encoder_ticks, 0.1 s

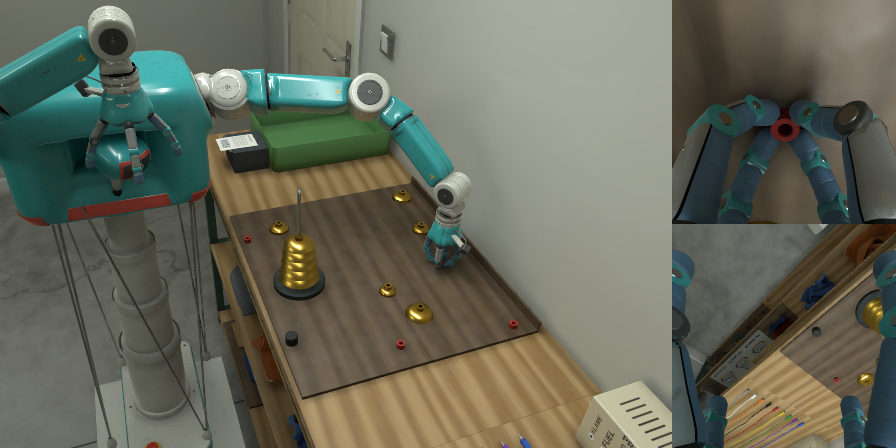R joints 113 16 -50 74 106 -115 0, 352 51 454, 0 0 -100, 0 100 0, 126, tips 0 -73 123, 72 0 123, 0 72 123, -72 0 123. L joints 49 88 -96 59 -54 52 -76, 323 725 23, 0 0 -100, 72 -70 0, 14, tips 0 14 123, 13 0 124, 0 -13 124, -14 0 124. Torso joints 534. Base. Camera 1325 52 998, -75 29 -60, 34 94 3
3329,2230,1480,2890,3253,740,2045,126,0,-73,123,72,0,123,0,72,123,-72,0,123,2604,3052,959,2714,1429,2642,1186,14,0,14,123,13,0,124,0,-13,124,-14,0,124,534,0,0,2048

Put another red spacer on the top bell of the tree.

3329,2230,1480,2890,3253,740,2045,126,0,-73,123,72,0,123,0,72,123,-72,0,123,2608,3056,959,2720,1425,2644,1191,0,0,10,121,6,0,120,0,-5,120,-8,0,121,534,0,0,2048
